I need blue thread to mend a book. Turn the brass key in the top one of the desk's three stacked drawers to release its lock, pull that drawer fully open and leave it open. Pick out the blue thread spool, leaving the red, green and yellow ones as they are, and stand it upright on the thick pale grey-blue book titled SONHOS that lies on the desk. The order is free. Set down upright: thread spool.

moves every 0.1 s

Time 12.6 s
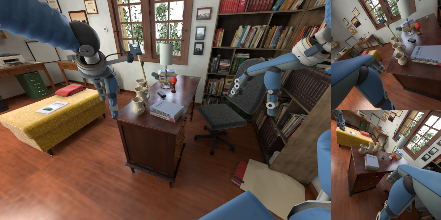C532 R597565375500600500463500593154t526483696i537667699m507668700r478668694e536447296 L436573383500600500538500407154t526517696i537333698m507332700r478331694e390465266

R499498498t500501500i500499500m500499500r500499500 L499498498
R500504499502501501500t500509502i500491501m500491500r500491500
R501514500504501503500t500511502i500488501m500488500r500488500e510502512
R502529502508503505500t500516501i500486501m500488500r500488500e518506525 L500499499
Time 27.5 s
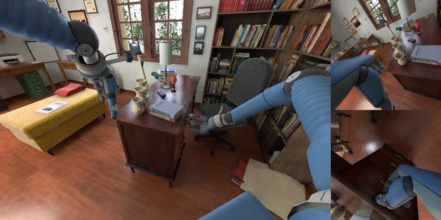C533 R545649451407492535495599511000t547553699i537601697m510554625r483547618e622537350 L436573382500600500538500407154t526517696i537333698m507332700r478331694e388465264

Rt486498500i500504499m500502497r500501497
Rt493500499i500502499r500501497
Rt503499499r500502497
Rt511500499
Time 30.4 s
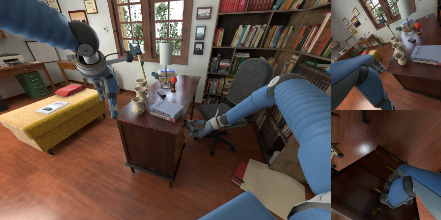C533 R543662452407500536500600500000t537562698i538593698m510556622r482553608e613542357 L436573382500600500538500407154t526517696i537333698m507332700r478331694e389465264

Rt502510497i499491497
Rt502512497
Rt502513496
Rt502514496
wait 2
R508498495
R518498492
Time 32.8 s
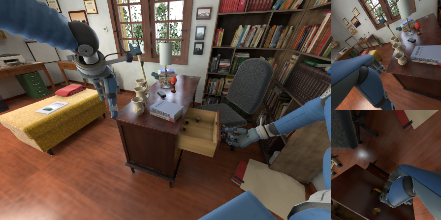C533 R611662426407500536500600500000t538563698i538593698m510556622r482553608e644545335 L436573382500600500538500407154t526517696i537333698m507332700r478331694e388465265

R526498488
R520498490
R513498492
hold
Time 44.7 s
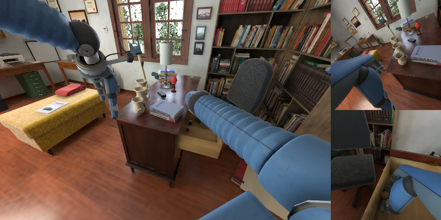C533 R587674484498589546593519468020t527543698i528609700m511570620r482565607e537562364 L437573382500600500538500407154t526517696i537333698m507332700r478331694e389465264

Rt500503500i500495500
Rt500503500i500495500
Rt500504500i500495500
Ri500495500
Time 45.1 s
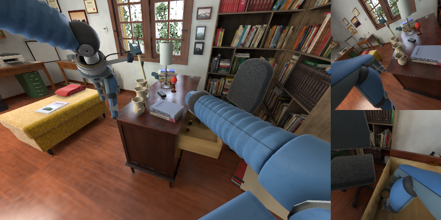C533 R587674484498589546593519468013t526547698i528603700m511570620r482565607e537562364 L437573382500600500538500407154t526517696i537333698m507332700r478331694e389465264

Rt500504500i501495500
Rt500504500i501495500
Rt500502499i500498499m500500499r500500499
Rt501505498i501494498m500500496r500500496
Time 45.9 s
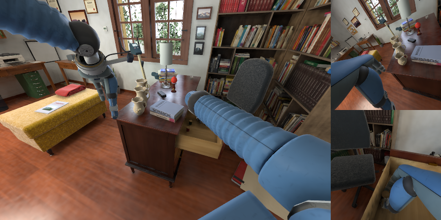C533 R587674484498589546593519468008t527550697i529599700m511570613r482565600e537562364 L437573382500600500538500407154t526517696i537333698m507332700r478331694e389465264

Rm500500495r500501495
Rm500500495r500501496
Rm500500495r500501496
Rm500500495r500501496
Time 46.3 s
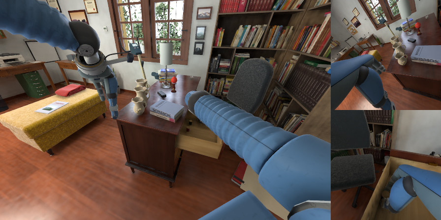C533 R587674484498589546593519468008t527550697i529599700m511570606r482566594e537562364 L437573382500600500538500407154t526517696i537333698m507332700r478331694e389465264

Rm500500495r500501496
hold
R500497497m500502498r499502498
R499497496
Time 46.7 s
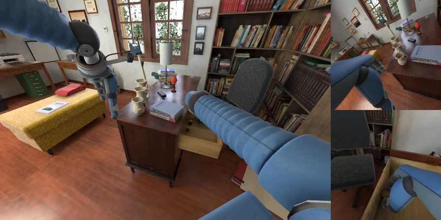C533 R587674484498589546593519468009t527550697i529599700m511571602r481568590e537562364 L437573382500600500538500407154t526517696i537333698m507332700r478331694e389465264

hold
hold
hold
hold
R499488494
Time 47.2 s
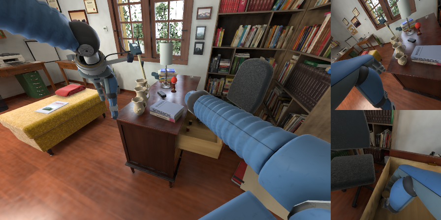C533 R586674484498589546593519468009t527550697i529599700m511571602r481568590e536562363 L437573382500600500538500407154t526517696i537333698m507332700r478331694e389465264

R499479489
R497467483
R495459477
R494450470
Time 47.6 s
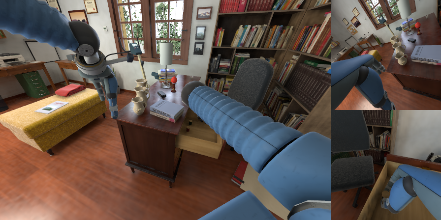C533 R586665479497588547593520469009t527550697i529599700m511571602r481568590e529551362 L436573382500600499538500407154t526517696i537333698m507332700r478331694e389465264

R493443464
R493438460
R493434458
R492433458
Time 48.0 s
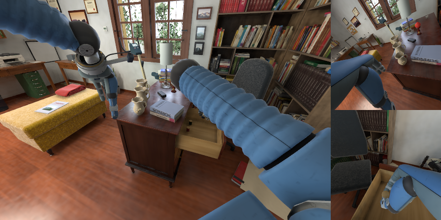C533 R584649469497588548593520469009t527550697i529599700m511571602r481568590e517530356 L437573382500600499538499407154t526517696i537333698m507332700r478331694e389465265

R489433460
R484433465498500499500
R477432471
R470432479498499499500
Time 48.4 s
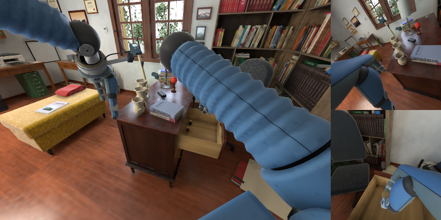C533 R578626457497588548593519470009t527550697i529599700m511571602r481568590e509511346 L437573382500600499538499407154t526517696i537333698m507332700r478331694e390465265

R463434485498498500500
R455439490498498500500
R447445494498498500500e490475477
R438455495499498500500e495476481
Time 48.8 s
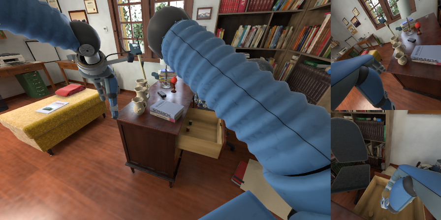C533 R565608454496588547594519471009t527550697i529599700m511571602r481568590e502500336 L437573382500600499538500407154t526517696i537333698m507332700r478331694e390465265

R432465496499498500500e501476485
R427476495499497500500e504480489
R425484496e506486494
R423489496500497501500e508490499
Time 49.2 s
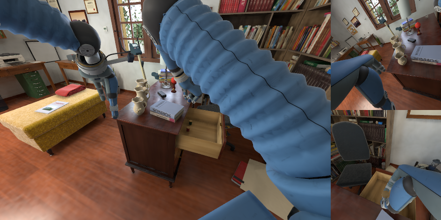C533 R543601453497589546595517473009t527550697i529599700m511571602r481569590e501492330 L437573382500600500538500407154t526517696i537333698m507332700r478331694e390465265

R422491496e509494503
R423491496500497502500e510497506
R427493495e503505507
R438500496e497513508
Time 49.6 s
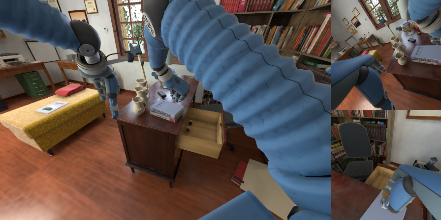C533 R520599452496589546595517475009t527550697i529599700m511571602r481569590e502490328 L437573382500600500538500407154t526517696i537333698m507332700r478331694e390465265

R451509497500498502500e492520509
R468516498e493521510
R482518499e496519510
R492513498e499514510
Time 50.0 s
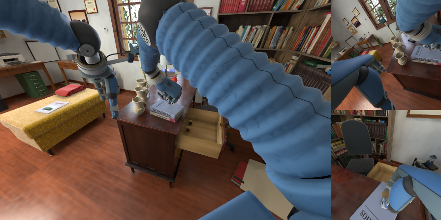C533 R510603452495589545595518476009t527550697i529599700m511571602r481569590e499494329 L437573382500600500538500407154t526517696i537333698m507332700r478331694e390465265

hold
R499501498
hold
hold
hold
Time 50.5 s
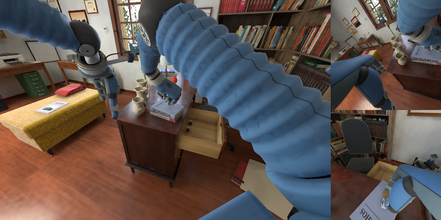C533 R509605452494589546595519477009t527550697i529599700m511571602r481569590e499494329 L437573382500600500538500407154t526517696i537333698m507332700r478331694e390465265

hold
hold
R501499499
R501499500
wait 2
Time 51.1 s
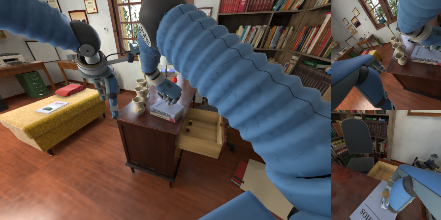C533 R509605452494589545595519477009t527550697i529599700m511571602r481569590e500494329 L437573382500600500538500407154t526517696i537333698m507332700r478331694e390465265

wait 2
R500503498
R500509498
R500512498
R500512499
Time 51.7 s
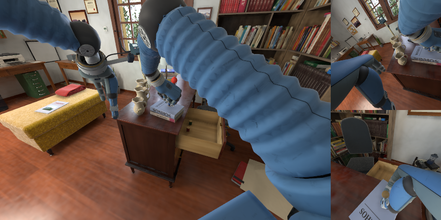C533 R509608452494589545595519477009t527550697i529599700m511571602r481569590e499496330 L437573382500600500538500407154t526517696i537333698m507332700r478331694e390465265

R500510499
R500508499
hold
hold
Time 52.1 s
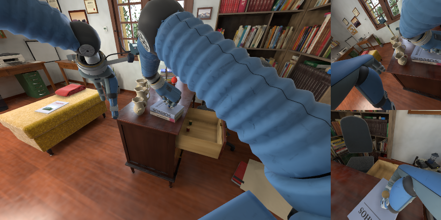C533 R509611452494589546595519477009t527550697i529599700m511571602r481569590e499497331 L437573382500600500538500407154t526517696i537333698m507332700r478331694e390465265

hold
hold
Rt501506499i501493498m500501499
Rt500502500i500498500m500500499
Rt500499500i500501500m500499500
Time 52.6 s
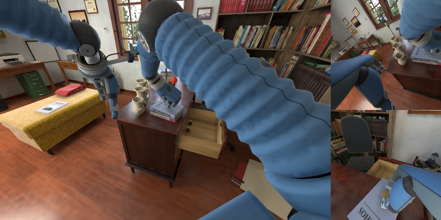C533 R509611452494589546595519477010t527550697i529599700m511572601r481569590e499498331 L437573382500600500538500407154t526517696i537333698m507332700r478331694e390465265

Rt500498500i500502500m500499501
Rt500497500i499503500
Rt500496500i499504500
Rt500488500i498513500m500501506r500498507
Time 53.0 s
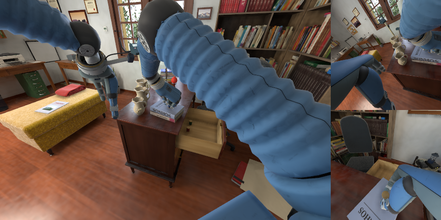C533 R509611452494589546595519477014t526547698i528602700m511571602r481569590e499498331 L437573382500600500538500407154t526517696i537333698m507332700r478331694e390465265

Rt500484500i498517499m500499507r500498508
Rm500501509r501498508
Ri499507500m500499509r501499509
Rm500500509r501499508
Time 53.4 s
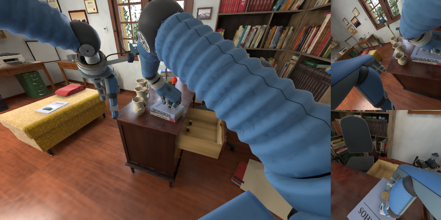C533 R509611452494589546595519477038t526531698i526619699m511571612r482566600e499498331 L437573382500600500538500407154t526517696i537333698m507332700r478331694e390465265

Rm500498506r500499506
Rm499500503
Rm499500502
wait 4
R500497498
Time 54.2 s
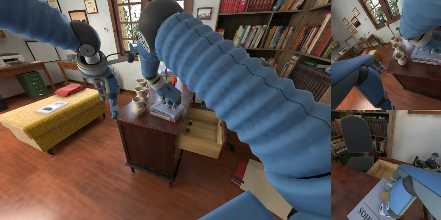C533 R509611452494589546595519477039t526530698i526620700m510570619r482565606e499498331 L437573382500600500538500407154t526517696i537333698m507332700r478331694e390465265

R500491496
R501482494
R502473492e509489500
R503466490e515482500
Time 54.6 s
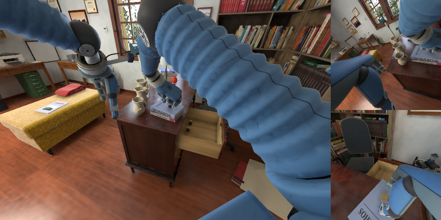C533 R510606451494589546595519477039t526530698i526620700m510570619r482565606e499495329 L437573382500600500538500407154t526517696i537333698m507332700r478331694e390465265

R506462489e516479498
R511460487e514478494
R517459484e513476490
R522459483e513475488
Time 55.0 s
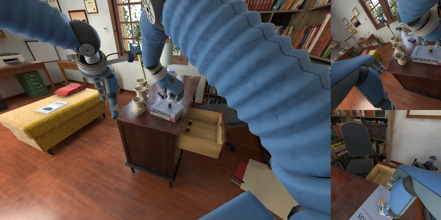C533 R512596448494589546595519477039t526530698i526620700m510570619r482565606e503485325 L437573382500600500538500407154t526517696i537333698m507332700r478331694e390465265

R522462483e513477489
R521467485e511481491
R516474488e509488495
R512481491e506494499
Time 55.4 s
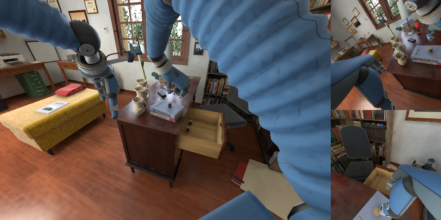C533 R519585443493588546595520477039t526530698i526620700m510570619r482565606e507476319 L437573382500600500538500407154t526517696i537333698m507332700r478331694e390465265

R507488494e503500503
Re501504506
hold
hold
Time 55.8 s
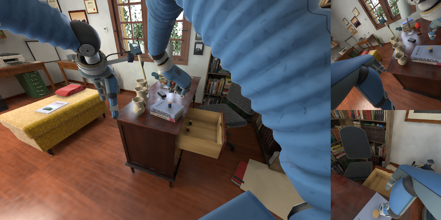C533 R521583442493589546595519477039t526530698i526620700m510570619r482565606e508474318 L437573382500600500538500407154t526517696i537333698m507332700r478331694e390465265

hold
hold
hold
hold
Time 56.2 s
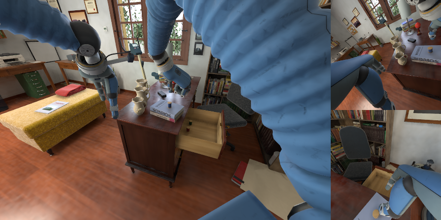C533 R521583442494589545595519477039t526530698i526620700m510570619r482565606e508474318 L437573382500600500538500407154t526517696i537333698m507332700r478331694e390465265

hold
hold
hold
hold
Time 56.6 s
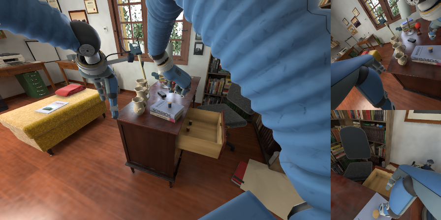C533 R521583442494589545595519477039t526530698i526620700m510570619r482565606e508474318 L437573382500600500538500407154t526517696i537333698m507332700r478331694e390465265

done
